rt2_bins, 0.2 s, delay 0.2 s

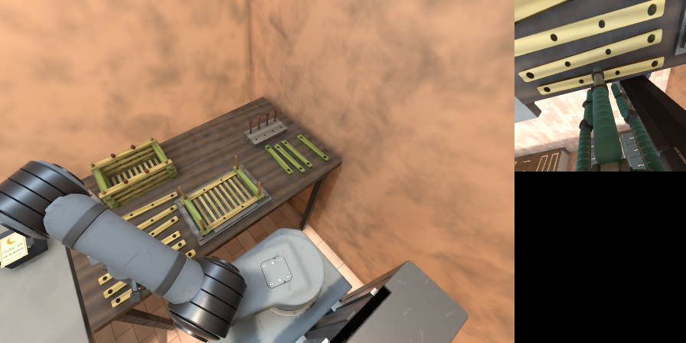R 344 289 40, 0 0 -100, 48 -88 0, 47. Base. Camera -1 125 862, 48 -35 -80, -59 -80 0

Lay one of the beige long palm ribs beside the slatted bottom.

0 128 128 121 128 128 128 162 128 128 128
